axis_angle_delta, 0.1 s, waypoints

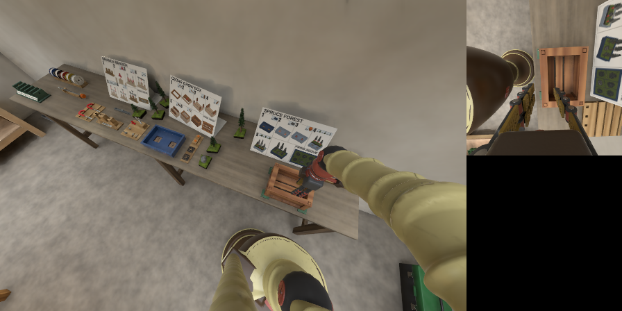R 370 134 248, 0 0 -100, 96 28 0, 44. Base. Camera 25 234 928, 38 30 -88, 62 -78 0

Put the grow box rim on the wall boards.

done
